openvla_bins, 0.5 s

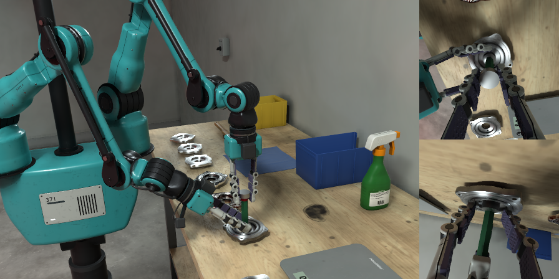R 81 214 1037, 80 50 31, -18 -30 94, 51. L 89 142 1016, 5 95 32, 96 -13 24, 28. Camera 581, -5 -95 -32

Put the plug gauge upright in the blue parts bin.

128 128 128 128 128 128 109 129 114 123 128 128 128 0
